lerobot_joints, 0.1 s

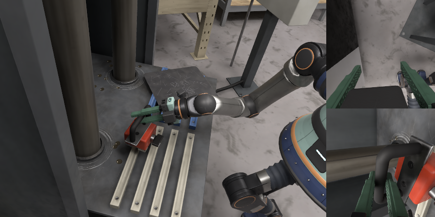R joints 11 20 -10 114 -15 -65 -45, 564 -322 694, 86 -30 -40, -33 27 -90, 19. L joints 94 54 -80 81 -89 103 -152, 494 345 787, 0 0 -100, 0 -100 0, 80. Torso joints 105. Camera 712 272 1334, -27 -67 -69, -96 28 10
{"right_j1.pos": 10.9, "right_j2.pos": 19.8, "right_j3.pos": -9.9, "right_j4.pos": 114.0, "right_j5.pos": -14.5, "right_j6.pos": -64.9, "right_j7.pos": -44.6, "right_grip.pos": 23, "left_j1.pos": 94.5, "left_j2.pos": 53.7, "left_j3.pos": -80.5, "left_j4.pos": 81.2, "left_j5.pos": -89.3, "left_j6.pos": 103.4, "left_j7.pos": -152.1, "left_grip.pos": 100, "t1.pos": 104.8}

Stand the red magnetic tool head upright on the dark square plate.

{"right_j1.pos": 4.3, "right_j2.pos": 20.5, "right_j3.pos": -5.2, "right_j4.pos": 120.8, "right_j5.pos": -18.6, "right_j6.pos": -68.9, "right_j7.pos": -41.6, "right_grip.pos": 0, "left_j1.pos": 94.5, "left_j2.pos": 53.8, "left_j3.pos": -80.4, "left_j4.pos": 81.4, "left_j5.pos": -89.3, "left_j6.pos": 103.3, "left_j7.pos": -152.0, "left_grip.pos": 100, "t1.pos": 105.3}
